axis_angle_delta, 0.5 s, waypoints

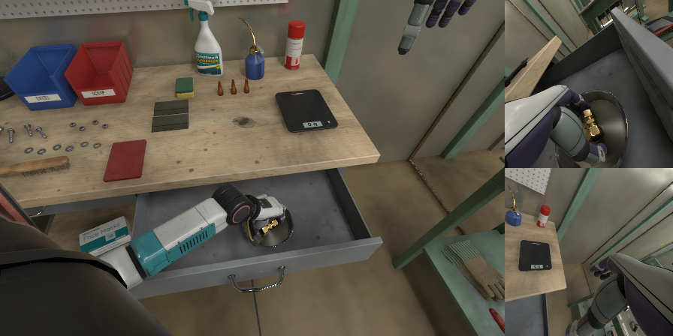R 553 80 1305, 0 0 -100, 100 0 0, 93, tips 15 -10 122, 21 103 119, 4 105 123, -13 105 119, -28 101 98. L 404 208 779, 0 0 -100, -94 35 0, 67, tips 15 -6 122, 21 -89 123, 4 -88 123, -13 -88 120, -28 -89 104. Camera 93 45 1457, 52 38 -77, 58 -81 0

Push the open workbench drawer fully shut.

right position: 0.0 0.0 0.0
left position: 0.0 0.1 5.9; gripper: 8.1; thumb: 0.0 0.7 0.0; index: 0.0 -0.8 -0.1; middle: 0.0 -0.8 0.0; ring: 0.0 -0.9 0.0; little: 0.0 -0.7 -0.3
